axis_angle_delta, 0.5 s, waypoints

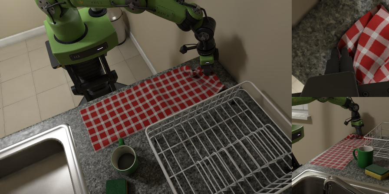R 415 476 931, 17 18 -97, 86 -51 5, 6. Camera 772 44 1598, -47 17 -87, 43 90 -5

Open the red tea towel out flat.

position: -1.1 0.7 -0.3; gripper: 4.0
